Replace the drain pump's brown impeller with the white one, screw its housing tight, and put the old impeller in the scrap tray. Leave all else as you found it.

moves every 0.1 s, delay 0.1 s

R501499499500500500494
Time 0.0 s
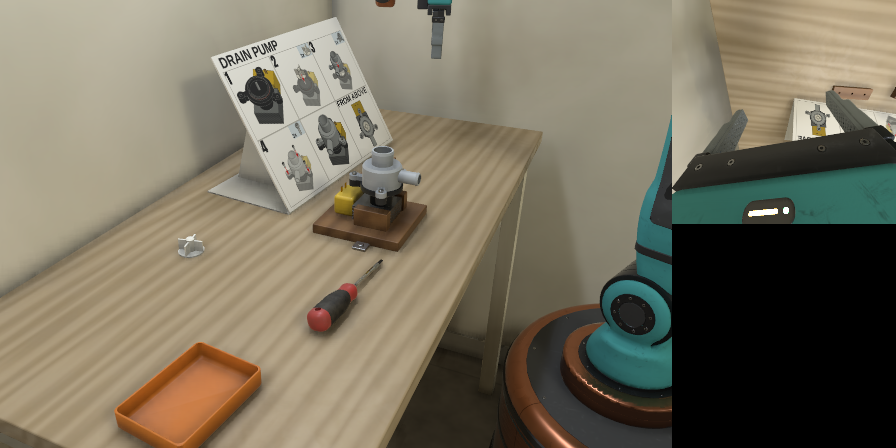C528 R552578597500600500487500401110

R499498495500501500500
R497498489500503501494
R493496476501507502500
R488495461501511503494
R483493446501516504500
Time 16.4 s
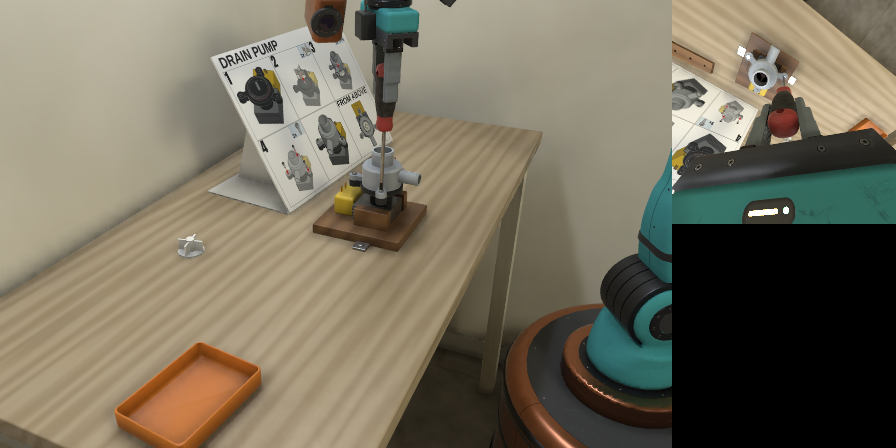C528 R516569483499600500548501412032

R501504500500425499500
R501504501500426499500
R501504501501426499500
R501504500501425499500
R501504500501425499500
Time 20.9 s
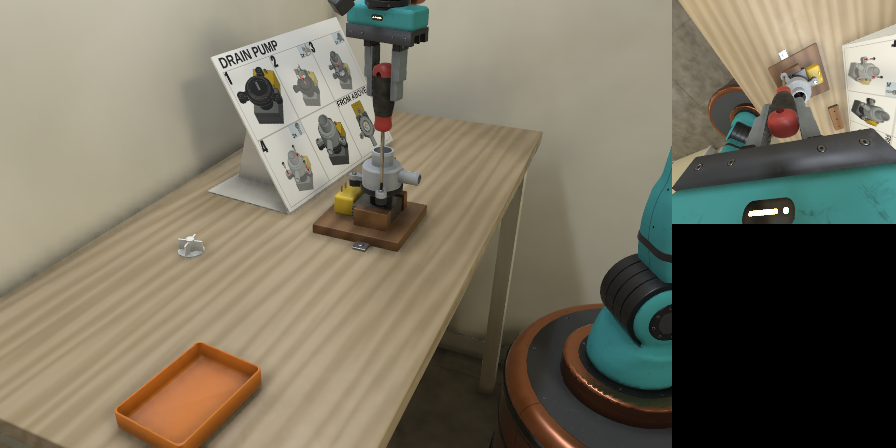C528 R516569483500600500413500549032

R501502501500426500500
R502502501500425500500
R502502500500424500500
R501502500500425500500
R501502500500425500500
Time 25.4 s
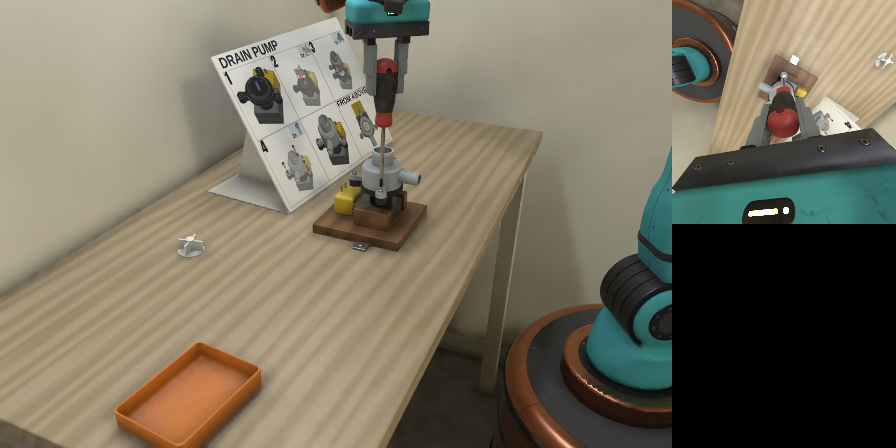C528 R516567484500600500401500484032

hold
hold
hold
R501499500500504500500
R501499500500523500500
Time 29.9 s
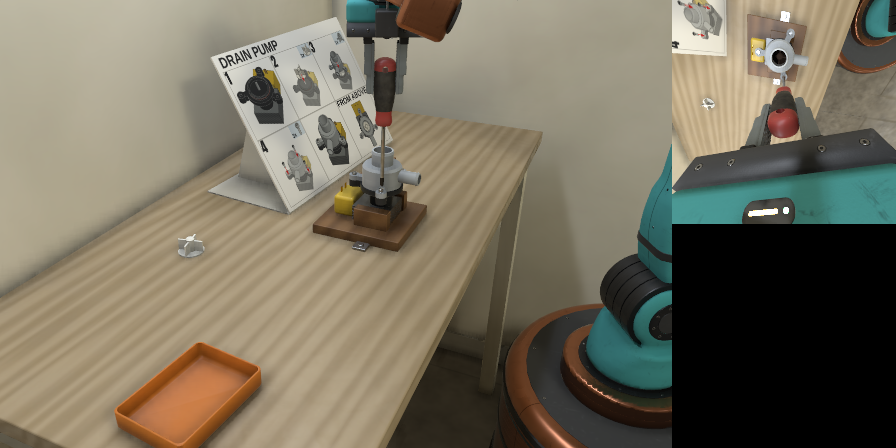C528 R516567484500600501597500475032

R501499500500574501500
R501499501500574501500
R501498501500574501500
R501498501500575500500
R501498500500575500500
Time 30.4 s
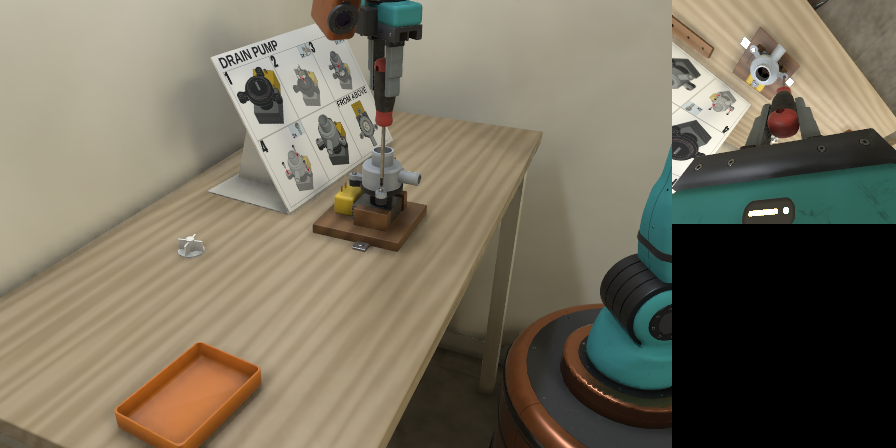C528 R516567484501600500530500404032

R502499500500575500500
R502499500501574500500
R502499500501574500500
R501498500501574500500
R501499500501575500500
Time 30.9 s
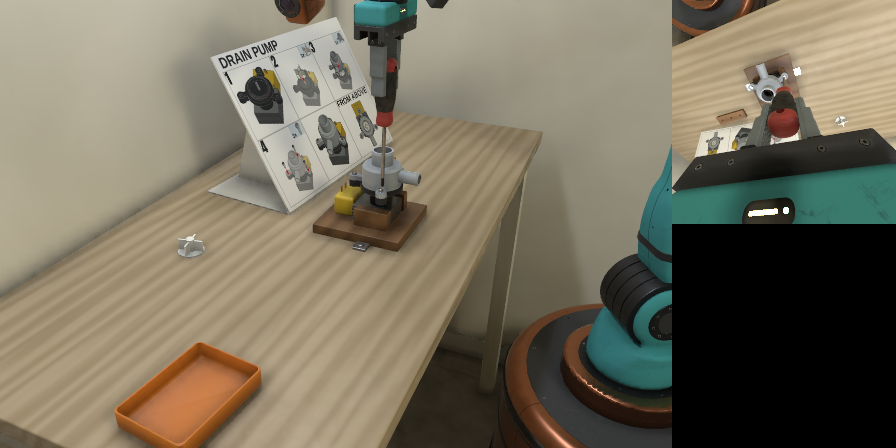C528 R516567484501600499434500425032

R501498500501574500500
R501499500501560500500
R501499500500538500500
R501499500500518500500
hold
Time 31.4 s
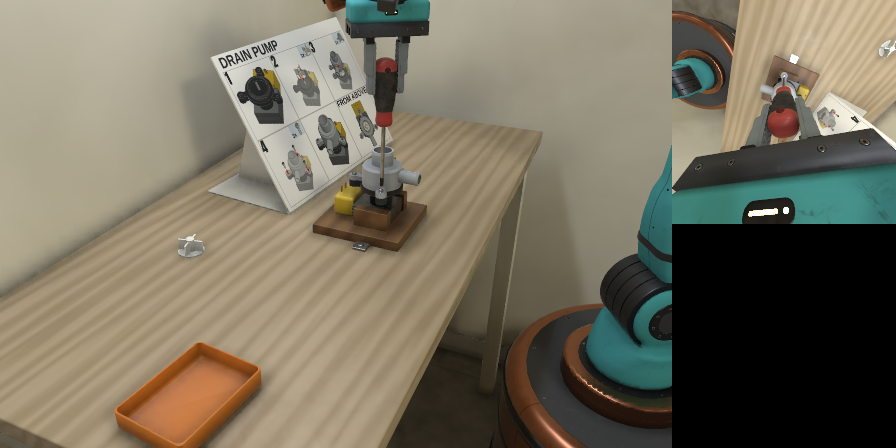C528 R516567484500600499401500488032

hold
hold
R501499500500504500500
R501499500500523500500
R501499500500545500500
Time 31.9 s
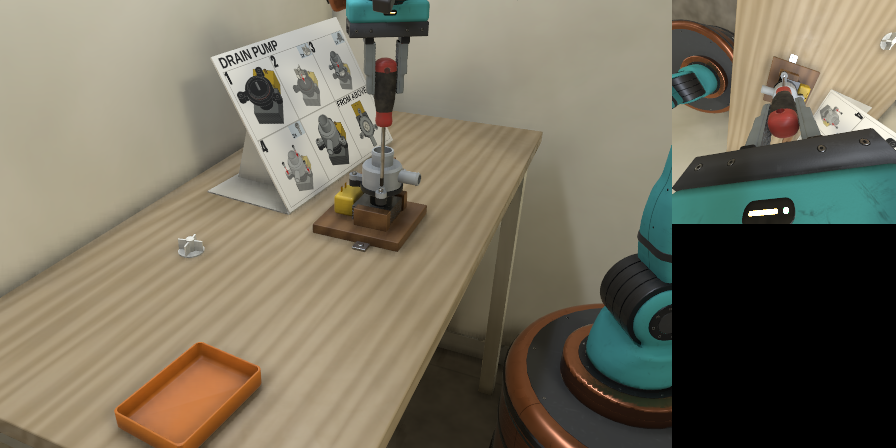C528 R516567484500600500400500495032

R501499500500562500500
R501500500500570500500
R501503500500559499500
R501506500500538499500
R501507500500504499500
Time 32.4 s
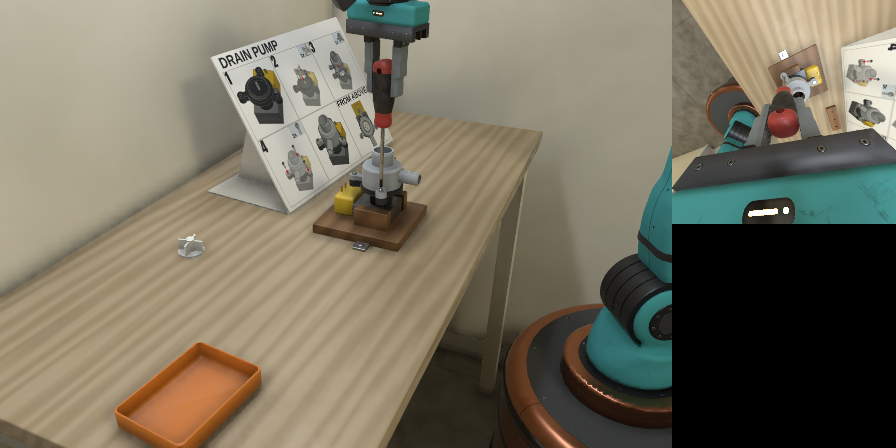C528 R516568483500600500427500568032

R501505500500470500500
R501504500500445500500
R501503500500431500500
R501503500500426500500
R501503501500425500500
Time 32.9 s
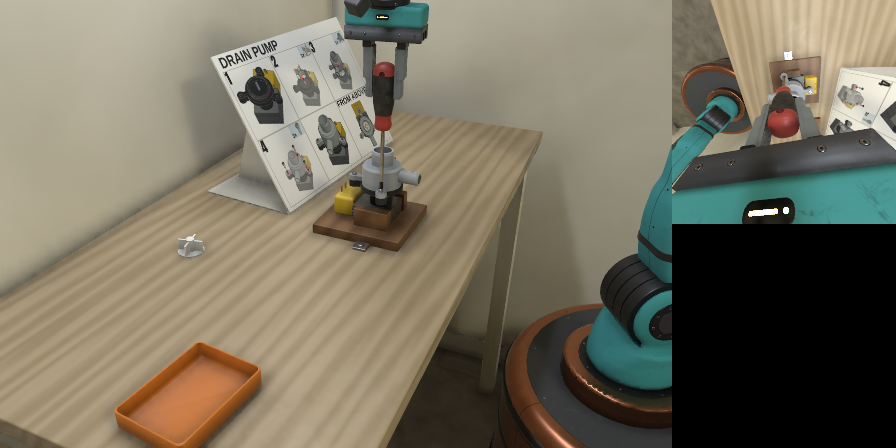C528 R516568483500600500401500512032

R501503501500425500500
R501503501500425500500
R501503500500424500500
R501503500500424500500
R501503501500424500500
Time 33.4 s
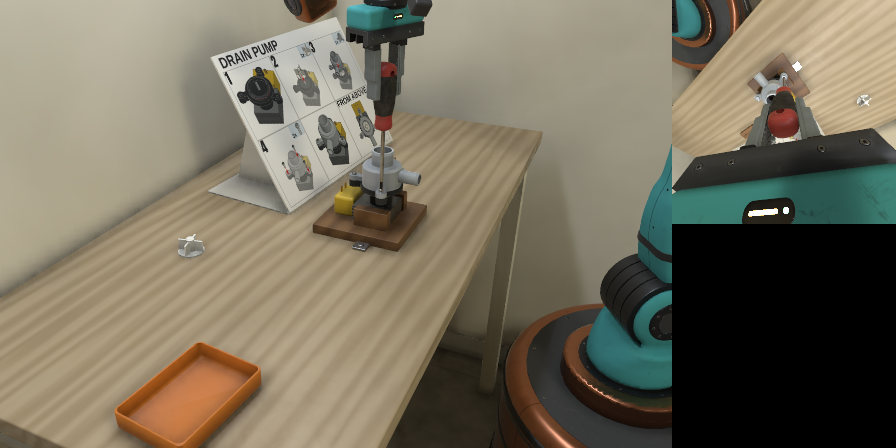C528 R516568483501600500438500422032

R501503501500425500500
R501503501500425500500
R501503501500425500500
R501503501500424500500
R501503501500424500500
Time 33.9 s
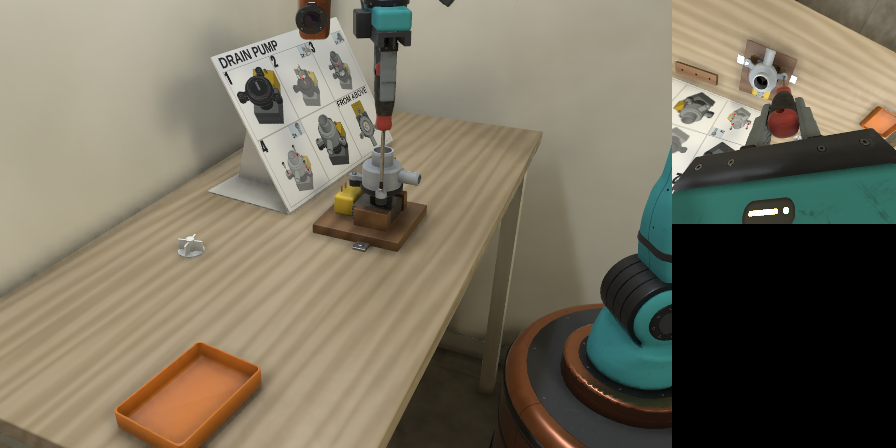C528 R516568483500600500534500406032

R501503501500424500500
R501503501500425500500
R501503501500425500500
R501503501500425500500
R501503500501425500500
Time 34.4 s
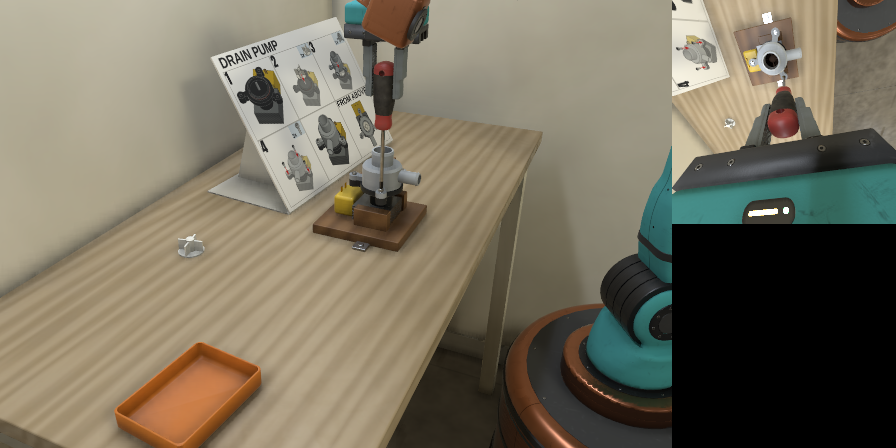C528 R516568484500600500598500480032

R501503500501424500500
R501503500501424500500
R500503500500424500500
R500500500500435500500
R501496500501456500500
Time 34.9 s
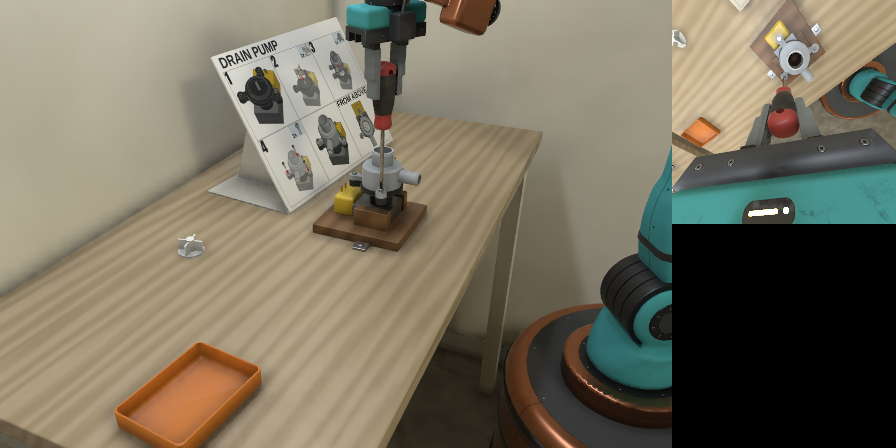C528 R516568484500600499569500572032

R501493500501488500500
R502493500501523501500
R501494501500550501500
R501497500500566501500
R501498501499572500500
